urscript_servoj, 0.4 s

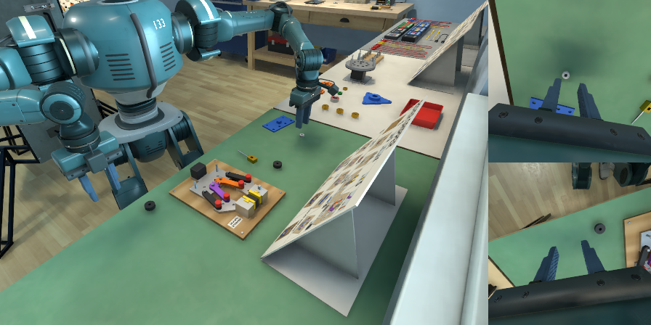R joints 94 63 -97 135 -92 86 -118, 320 -219 937, 0 0 -100, -16 99 0, 41. L joints 80 90 -94 119 -96 78 38, 334 414 881, 0 0 -100, 15 -99 0, 30. Torso joints 383. Base. Camera 873 -245 1352, -63 48 -61, 62 79 -2
servoj([1.6320, 1.1077, -1.6899, 2.3568, -1.5981, 1.5012, -2.0567]) # right
rq_move(161) # right
servoj([1.4047, 1.5755, -1.6422, 2.0699, -1.6831, 1.3618, 0.6596]) # left
rq_move(186) # left
set_torso([0.383])
set_base([0.000, 0.000, 0.0000])

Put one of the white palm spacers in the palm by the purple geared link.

servoj([1.3857, 1.5815, -1.6540, 2.0498, -1.6962, 1.3339, 0.6530]) # left
set_base([0.000, 0.000, 0.0002])
